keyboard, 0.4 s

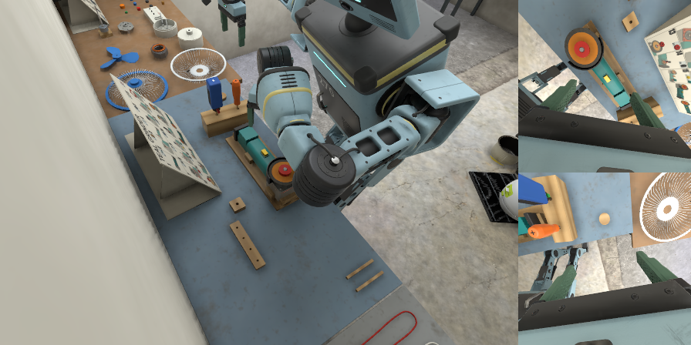R -78 590 1047, 1 100 0, -54 1 84, 110. L 46 626 626, 0 100 -1, -96 0 29, 97. Base. Camera 861, 2 81 59, 100 -3 0

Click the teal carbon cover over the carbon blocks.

L> d17 r11 s34 e15 z5
